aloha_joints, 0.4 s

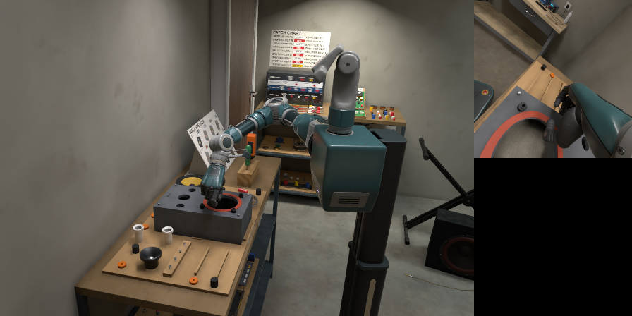R joints 95 73 -109 119 108 -46 -41, 418 -168 154, 0 0 -100, 24 97 0, 15, tips 17 26 107, 17 68 107, 6 43 74, -10 40 66, -21 39 59. Torso joints 771. Base. Camera 363 1077 836, -1 -93 -37, -100 0 2
[1.652, 1.268, -1.901, 2.082, 1.886, -0.800, -0.719, 0.16, 0.017, 0.026, 0.107, 0.017, 0.068, 0.107, 0.006, 0.043, 0.074, -0.010, 0.040, 0.066, -0.021, 0.039, 0.059, 0.771, 0.000, 0.000, 0.000]

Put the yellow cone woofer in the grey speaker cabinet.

[1.658, 1.271, -1.893, 2.082, 1.894, -0.813, -0.719, 0.18, 0.017, 0.022, 0.112, 0.017, 0.073, 0.114, 0.006, 0.044, 0.081, -0.010, 0.040, 0.066, -0.021, 0.039, 0.060, 0.771, 0.000, 0.000, 0.000]
